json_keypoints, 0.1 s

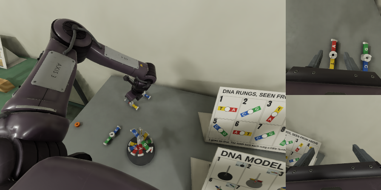R 509 -668 456, 91 36 -20, 41 -80 43, 110. L 525 314 67, 12 44 -89, 97 -26 0, 60. Base. Head 26 47. Camera 126 32 620, 61 30 -73, 44 -90 0
{"right": {"points": [399.9, -711.5, 479.2, 482.9, -616.3, 427.5, 536.0, -720.7, 483.8]}, "left": {"points": [510.9, 260.9, 173.4, 563.3, 303.7, 66.6, 486.2, 324.3, 66.8]}, "base": [0.0, 0.0, 0.000], "head": [0.455, 0.820]}

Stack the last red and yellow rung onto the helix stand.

{"right": {"points": [399.9, -711.4, 479.4, 482.8, -616.1, 427.7, 536.0, -720.6, 483.9]}, "left": {"points": [510.1, 260.7, 163.1, 562.9, 303.2, 56.3, 485.7, 323.9, 56.3]}, "base": [0.0, 0.1, 0.000], "head": [0.454, 0.820]}
